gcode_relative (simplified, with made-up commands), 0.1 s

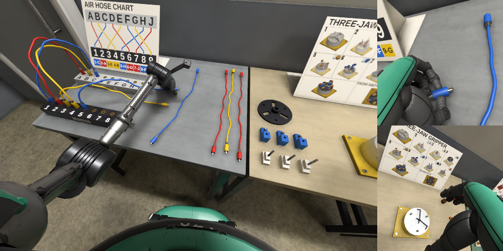R 297 -500 422, 1 0 -100, 86 -51 1, 96, tips 15 -12 123, 21 106 124, 4 106 125, -13 107 122, -28 104 102. L 658 123 -1, 9 -23 -97, -93 -36 0, 2, tips 18 -34 106, 20 -58 107, 6 -44 72, -10 -40 63, -21 -39 57. Base. Head 5 48. Camera 127 6 473, 57 6 -82, 8 -100 -1

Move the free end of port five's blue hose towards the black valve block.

T2 G91 G1 X-5.1 Y0.3 Z20.0 A-1.0 B-0.1 C-1.0 S0.0
T2 M100 (thumb) 0.2 -1.8 -0.5
T2 M100 (index) 0.3 1.8 0.3
T2 M100 (middle) 0.0 0.0 -1.2
T2 M100 (ring) 0.0 0.0 -1.3
T2 M100 (little) 0.5 0.0 -1.3
